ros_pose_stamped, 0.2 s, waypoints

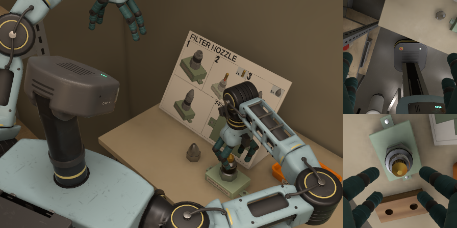R 470 -213 125, 4 -1 -100, 76 -65 4, 48, tips 18 -33 131, 19 32 131, -19 31 131, -19 -32 131. L 474 141 448, 0 0 -100, 0 -100 0, 112, tips 19 66 131, 19 -66 131, -19 -66 131, -19 66 131. Base. Camera -373 -413 992, 70 33 -64, 43 -90 0
right_pose: {position: {x: 0.4705, y: -0.2133, z: 0.1250}, orientation: {x: 0.907, y: 0.421, z: 0.017, w: 0.014}}
right_gripper: {position: 0.0479}
right_thumb: {thumb_x: 0.0182, thumb_y: -0.0326, thumb_z: 0.1309}
right_index: {index_x: 0.0186, index_y: 0.0315, index_z: 0.1308}
right_middle: {middle_x: -0.0186, middle_y: 0.0312, middle_z: 0.1307}
right_ring: {ring_x: -0.0186, ring_y: -0.0315, ring_z: 0.1308}
left_pose: {position: {x: 0.4744, y: 0.1414, z: 0.4485}, orientation: {x: -1.000, y: -0.001, z: 0.001, w: 0.000}}
left_gripper: {position: 0.1117}
left_thumb: {thumb_x: 0.0186, thumb_y: 0.0661, thumb_z: 0.1310}
left_index: {index_x: 0.0186, index_y: -0.0661, index_z: 0.1310}
left_middle: {middle_x: -0.0186, middle_y: -0.0661, middle_z: 0.1310}
left_ring: {ring_x: -0.0186, ring_y: 0.0661, ring_z: 0.1310}
base: {forward: 0.0000, left: 0.0000, turn_left: 0.000}

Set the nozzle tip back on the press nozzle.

right_pose: {position: {x: 0.4785, y: -0.1933, z: 0.1500}, orientation: {x: 0.885, y: 0.465, z: 0.015, w: 0.013}}
right_gripper: {position: 0.0503}
right_thumb: {thumb_x: 0.0182, thumb_y: -0.0335, thumb_z: 0.1309}
right_index: {index_x: 0.0186, index_y: 0.0328, index_z: 0.1309}
right_middle: {middle_x: -0.0186, middle_y: 0.0326, middle_z: 0.1307}
right_ring: {ring_x: -0.0186, ring_y: -0.0329, ring_z: 0.1308}
left_pose: {position: {x: 0.4741, y: 0.1415, z: 0.4486}, orientation: {x: -1.000, y: -0.001, z: 0.001, w: 0.000}}
base: {forward: -0.0001, left: 0.0000, turn_left: 0.000}
